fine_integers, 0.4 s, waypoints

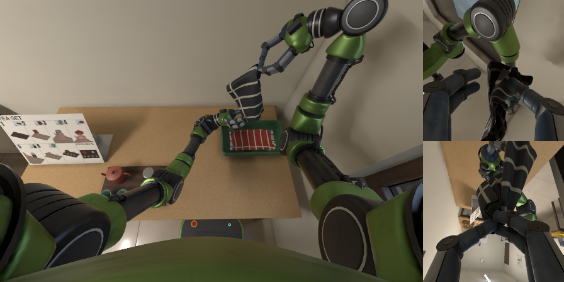R 547 -141 1322, -14 65 -74, -91 -38 -16, 0, tips 0 -4 140, 12 8 144, -12 7 144. L 504 -125 1129, -46 -58 67, 79 -62 0, 38, tips 0 28 145, 12 -27 146, -12 -28 146. Base. Camera 101 0 1655, 48 1 -88, 2 -100 0
54686,-14117,132160,-21480,13439,6767,0,0,-434,14025,1151,781,14427,-1152,725,14395,50407,-12518,112925,9222,4508,-20816,3822,0,2815,14522,1151,-2675,14650,-1152,-2759,14643,0,0,0

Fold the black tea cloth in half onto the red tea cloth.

54696,-14029,132233,-21484,13441,6767,0,0,1254,13024,1152,-984,13544,-1152,-810,13591,50007,-12527,113125,9268,4630,-20763,2228,0,1994,14537,1152,-1844,14622,-1152,-1934,14615,4,67,0
